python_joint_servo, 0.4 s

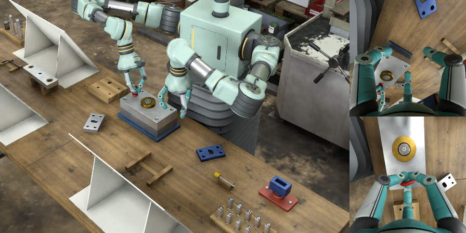R joints 110 62 -100 143 -105 76 -77, 347 -172 125, 15 37 -92, 73 -66 -15, 0, tips 0 -7 145, 5 3 145, -6 4 144. L joints 95 21 -72 117 -126 132 105, 384 51 164, 0 0 -100, 57 82 0, 76, tips 0 46 147, 40 -23 147, -40 -23 147. Torso joints 323. Camera 1532 830 1243, -64 -44 -63, -57 82 1
right.servo_j([1.924, 1.084, -1.746, 2.491, -1.829, 1.330, -1.342])
right.gripper.move(0.000)
right.move_thumb(0.000, -0.007, 0.145)
right.move_index(0.005, 0.003, 0.145)
right.move_middle(-0.006, 0.004, 0.144)
left.servo_j([1.650, 0.365, -1.264, 2.049, -2.200, 2.310, 1.838])
left.gripper.move(0.076)
left.move_thumb(0.000, 0.046, 0.147)
left.move_index(0.040, -0.023, 0.147)
left.move_middle(-0.040, -0.023, 0.147)
torso.move(0.323)

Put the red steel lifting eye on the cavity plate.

right.servo_j([1.939, 1.087, -1.736, 2.491, -1.812, 1.342, -1.351])
right.move_thumb(0.000, 0.002, 0.141)
right.move_index(-0.007, -0.004, 0.138)
right.move_middle(0.002, -0.001, 0.139)
left.servo_j([1.649, 0.364, -1.263, 2.051, -2.200, 2.311, 1.840])
left.move_thumb(0.000, 0.045, 0.147)
left.move_index(0.040, -0.024, 0.147)
left.move_middle(-0.041, -0.023, 0.147)
